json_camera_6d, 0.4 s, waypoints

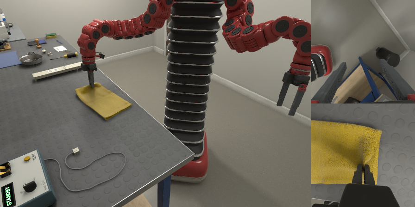R -359 -105 1114, -7 83 55, -69 -44 58, 4. L 509 16 773, -10 92 38, -8 37 -92, 80. Camera 1496, 0 -81 -58
{"right": {"position": [-0.359, -0.105, 1.114], "rotation": [-0.724, 0.340, -0.600, -0.687, -0.443, 0.577], "gripper": 0.004}, "left": {"position": [0.509, 0.016, 0.773], "rotation": [0.992, 0.122, -0.037, -0.080, 0.374, -0.924], "gripper": 0.080}}

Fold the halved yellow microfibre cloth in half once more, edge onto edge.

{"right": {"position": [-0.367, -0.098, 1.130], "rotation": [-0.723, 0.341, -0.600, -0.687, -0.443, 0.576], "gripper": 0.022}, "left": {"position": [0.509, 0.016, 0.773], "rotation": [0.992, 0.122, -0.037, -0.080, 0.374, -0.924], "gripper": 0.080}}
